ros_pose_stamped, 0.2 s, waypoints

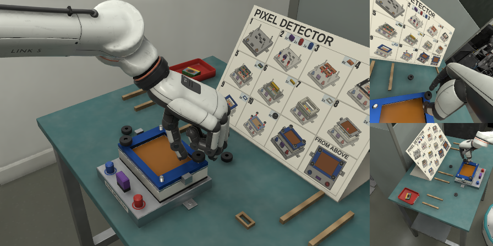R 541 -146 101, -2 0 -100, 62 -79 -1, 22, tips 21 36 176, 22 97 178, 9 61 105, -14 57 93, -31 56 85. Base. Camera 68 -517 611, 61 52 -59, 64 -77 -2
pose: {position: {x: 0.5408, y: -0.1457, z: 0.1007}, orientation: {x: -0.945, y: -0.327, z: 0.010, w: 0.003}}
gripper: {position: 0.0218}
thumb: {thumb_x: 0.0214, thumb_y: 0.0361, thumb_z: 0.1764}
index: {index_x: 0.0215, index_y: 0.0970, index_z: 0.1783}
middle: {middle_x: 0.0091, middle_y: 0.0613, middle_z: 0.1050}
ring: {ring_x: -0.0137, ring_y: 0.0570, ring_z: 0.0935}
little: {little_x: -0.0306, little_y: 0.0555, little_z: 0.0846}
base: {forward: 0.0000, left: 0.0000, turn_left: 0.000}

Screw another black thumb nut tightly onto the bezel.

pose: {position: {x: 0.5408, y: -0.1461, z: 0.1023}, orientation: {x: -0.900, y: -0.436, z: 0.000, w: 0.000}}
thumb: {thumb_x: 0.0213, thumb_y: 0.0358, thumb_z: 0.1764}
index: {index_x: 0.0214, index_y: 0.0964, index_z: 0.1782}
middle: {middle_x: 0.0091, middle_y: 0.0614, middle_z: 0.1051}
ring: {ring_x: -0.0138, ring_y: 0.0571, ring_z: 0.0936}
little: {little_x: -0.0303, little_y: 0.0555, little_z: 0.0846}
base: {forward: 0.0001, left: 0.0001, turn_left: 0.000}
